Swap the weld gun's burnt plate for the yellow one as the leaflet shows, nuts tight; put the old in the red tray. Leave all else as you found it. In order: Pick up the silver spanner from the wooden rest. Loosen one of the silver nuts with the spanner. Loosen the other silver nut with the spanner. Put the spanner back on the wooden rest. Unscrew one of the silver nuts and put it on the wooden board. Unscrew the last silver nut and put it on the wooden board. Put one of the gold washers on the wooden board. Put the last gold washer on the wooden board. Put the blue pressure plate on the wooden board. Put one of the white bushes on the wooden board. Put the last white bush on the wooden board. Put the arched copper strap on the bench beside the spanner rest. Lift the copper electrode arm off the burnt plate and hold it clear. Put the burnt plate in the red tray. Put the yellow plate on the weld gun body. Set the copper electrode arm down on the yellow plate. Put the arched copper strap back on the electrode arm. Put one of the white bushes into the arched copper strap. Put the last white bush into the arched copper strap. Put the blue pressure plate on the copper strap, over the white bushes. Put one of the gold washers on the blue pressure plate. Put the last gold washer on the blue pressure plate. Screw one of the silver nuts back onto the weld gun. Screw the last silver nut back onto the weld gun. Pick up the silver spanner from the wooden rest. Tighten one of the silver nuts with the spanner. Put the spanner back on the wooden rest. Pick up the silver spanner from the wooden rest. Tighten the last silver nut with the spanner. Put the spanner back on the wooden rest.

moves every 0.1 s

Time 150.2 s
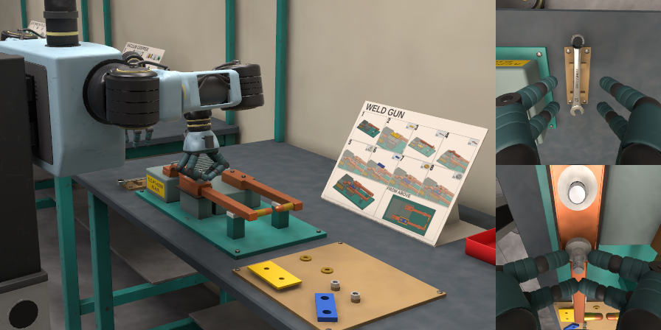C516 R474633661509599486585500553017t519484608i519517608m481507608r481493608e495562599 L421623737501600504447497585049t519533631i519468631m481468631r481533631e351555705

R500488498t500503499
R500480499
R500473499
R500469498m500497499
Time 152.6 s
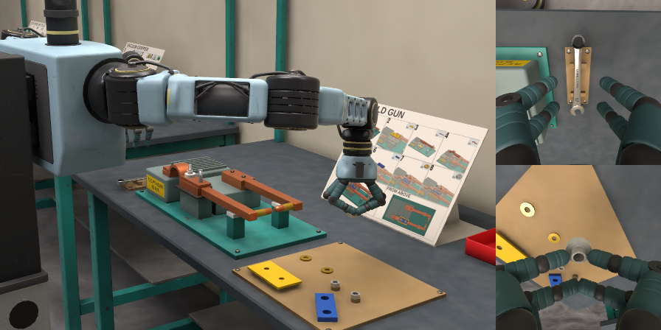C516 R557632590498599483600501496016t519484609i519517609m481506607r481495607e517557536 L421623736501600504447497585049t519533631i519468631m481468631r481533631e351555705

R506570493
R501561498
R499547499
R499535499501500498500
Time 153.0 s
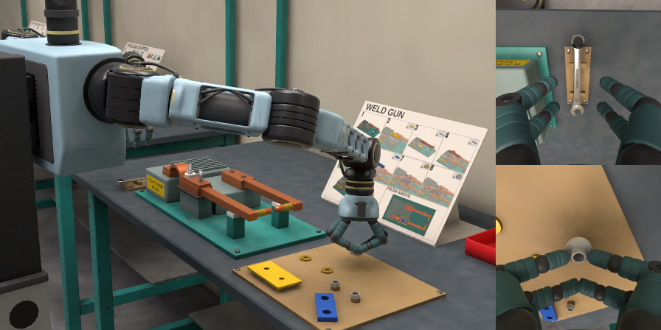C516 R558651589498598482600501495016t519484609i519517609m481506607r481495607e517566541 L422623737501600504447497585049t519533631i519468631m481468631r481533631e351555705

R498524499
R499513499
Rt500505497i500491494m500494496r500506496
Rt500503498i500494496m500497498r500503498
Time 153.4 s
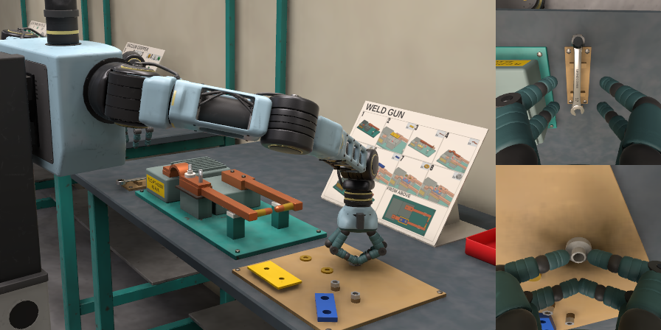C516 R558656589499599483600500495017t519484609i519517609m481506608r481495608e517569543 L421623736501600504447497585049t519533631i519468631m481468631r481533631e351555705

Ri500495497m500498499r500502499
hold
hold
Rm500497498
R499500500
R498500500
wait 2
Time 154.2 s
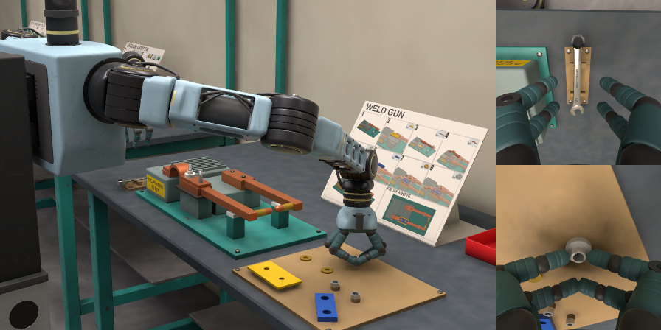C516 R557656589499599483600500495017t519484609i519517609m481506608r481494608e517569542 L421623736501600504447497585049t519533631i519468631m481468631r481533631e351555705

hold
Rt500502499i500496498m500498499
Rt500501500i500499500m500499500r500501500
Rt500499500i500501500m500501500r500499500
Rt500497500i500504500m500503500r500497500
Rt500494500i500506500m500505500r500495500
Rt500492501i500508501m500515500r500485500
Rt500495500i500504500m500515500r500485500
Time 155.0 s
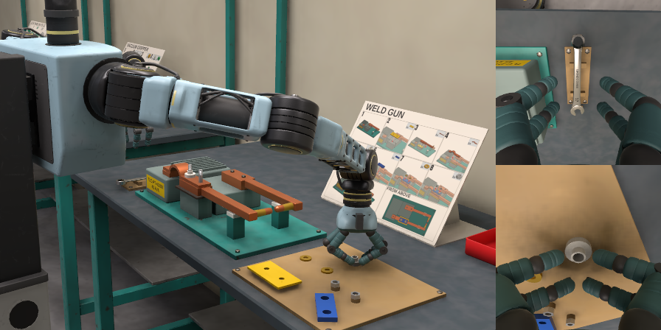C516 R557656589499599483600500495029t519477609i519523609m481515609r481485609e517569542 L421623736501600504447497585049t519533631i519468631m481468631r481533631e351555705

Ri500502500r500488500
Rm500506500
hold
R500497499
R500487499
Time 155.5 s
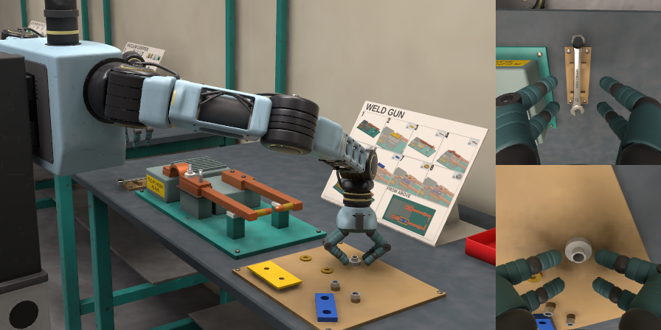C516 R557656589499599483600500495031t519476609i519524609m481524609r481476609e517569542 L421623736501600504447497585049t519533631i519468631m481468631r481533631e351555705

R499474499
R499456499
R498442500
R494430504500499501500e501472489
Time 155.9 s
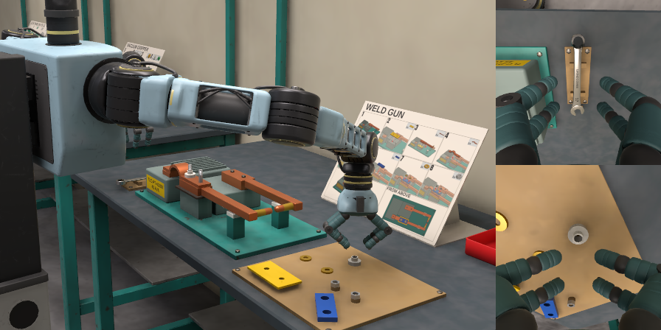C516 R557644589500599483600499495031t519476609i519524609m481524609r481476609e517564538 L421623736501600504447497585049t519533631i519468631m481468631r481533631e351555705

R488426509499498501500e500471494
R476430520499496501500e500474500
R464440531499493501500e501477510
R452458542499491501500
